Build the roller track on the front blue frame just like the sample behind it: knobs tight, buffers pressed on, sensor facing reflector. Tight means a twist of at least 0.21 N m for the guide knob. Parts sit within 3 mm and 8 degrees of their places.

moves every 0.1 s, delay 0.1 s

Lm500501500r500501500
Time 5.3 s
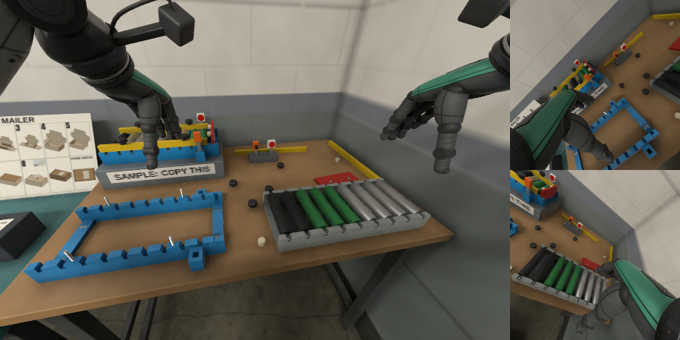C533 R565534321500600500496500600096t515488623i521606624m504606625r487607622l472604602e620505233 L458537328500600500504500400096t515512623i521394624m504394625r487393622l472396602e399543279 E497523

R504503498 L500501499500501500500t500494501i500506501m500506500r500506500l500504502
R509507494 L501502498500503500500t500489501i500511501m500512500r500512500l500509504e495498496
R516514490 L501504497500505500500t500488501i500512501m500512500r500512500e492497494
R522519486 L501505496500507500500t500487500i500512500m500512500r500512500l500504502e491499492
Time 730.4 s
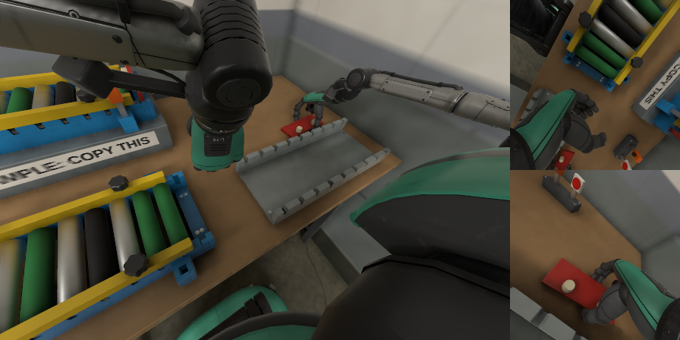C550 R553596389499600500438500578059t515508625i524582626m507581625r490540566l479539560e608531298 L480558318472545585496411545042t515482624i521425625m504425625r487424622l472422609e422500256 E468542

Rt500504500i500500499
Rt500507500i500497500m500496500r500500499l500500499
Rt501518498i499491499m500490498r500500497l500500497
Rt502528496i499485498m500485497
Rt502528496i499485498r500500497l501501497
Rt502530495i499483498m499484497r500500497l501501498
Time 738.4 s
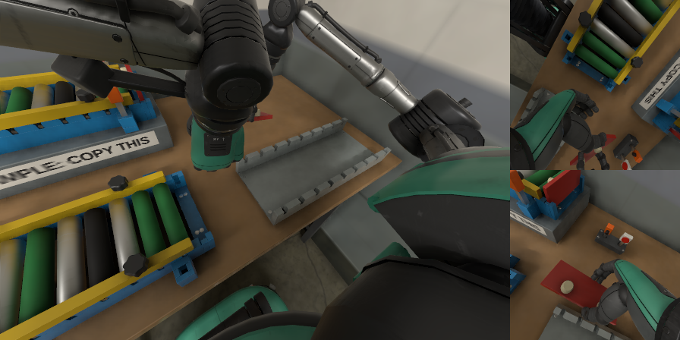C550 R497568353499590456450538578054t515510624i523579626m507579625r490543556l478542551e582544320 L480557318472545585496411545042t515482624i521425625m504425625r487424622l472422609e422500256 E468542

R480496486498500500500
R480497485497501500500
R480497485497501500500
R481497485497501500500
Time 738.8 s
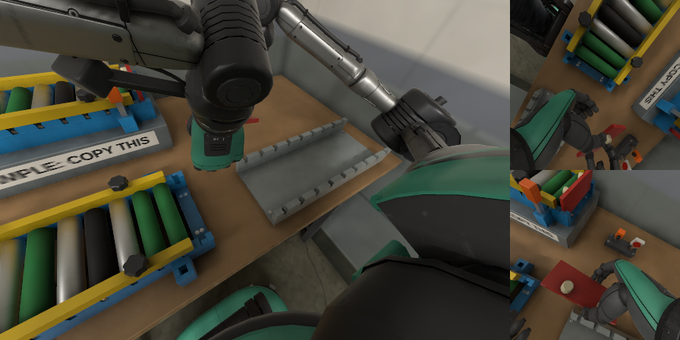C550 R488567346499588453451541577054t515510624i523579626m507579625r490543556l478542551e575546323 L480557318472545585496411546042t515482624i521425625m504425625r487424622l472422609e422500256 E468542

R482498486
R484498488498500500500
R489497491498500500500e492498503
R493497494
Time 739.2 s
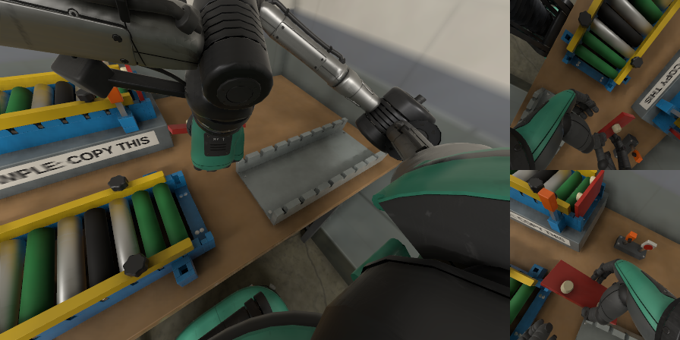C550 R480567340499587450452543576054t515510624i523579626m507579625r490543556l478542551e568547325 L480558318472545585496411546042t515482624i521425625m504425625r487424622l472422609e422500256 E468542

R497498497
hold
hold
L499500502t500496500i500504500m500504500r500504500l500504500
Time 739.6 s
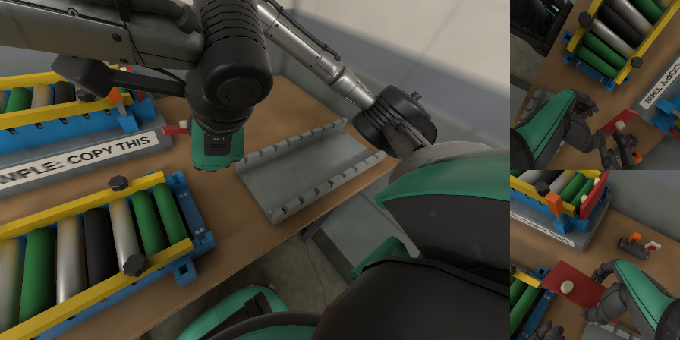C550 R478566339499586449452544576054t515510624i523579626m507579625r490543556l478542551e567546326 L480557318472545585496411546042t515482624i521425625m504425625r487424622l472422609e422500256 E468542

L499502504500500499500t500493500m500502500
L498503505499499499500t500499500i500501500r500502500l500502500
L497504507499499498500t500497500i500502500m500501500r500501500l500501500
L497504509499500498500t501488498i500507499m500505499
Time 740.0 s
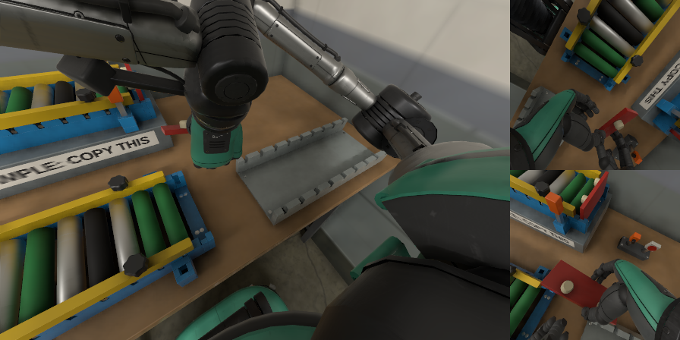C550 R478566339499586449452544576054t515510624i523579626m507579625r490543556l478542551e567546326 L479559320472546584495412546036t515478624i521428625m504427625r487428622l472426609e421501257 E468542

L496504510499500498500t500498500i500501500m500501500
L497504509499499498500t500503501
L497503508m500499501
L498502506
